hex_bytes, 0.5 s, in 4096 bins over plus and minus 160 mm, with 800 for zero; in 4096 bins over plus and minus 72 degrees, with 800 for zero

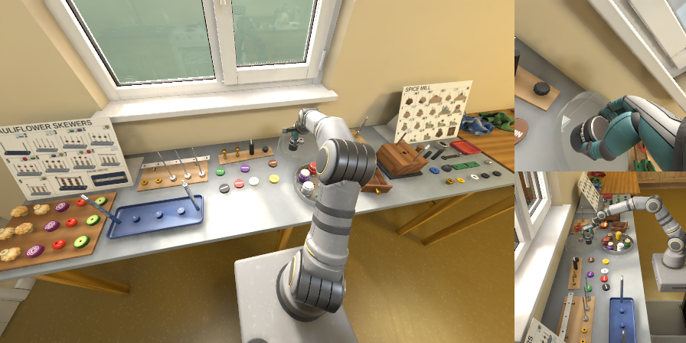R 174 516 639, 0 100 0, 6 0 100, 37, tips 14 13 104, 18 63 105, 4 62 105. Base. Camera 636, 0 75 66, 100 0 0

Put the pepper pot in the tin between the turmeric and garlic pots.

6185827D27FF7FF7D5BA5800800800800800800800800800800800800
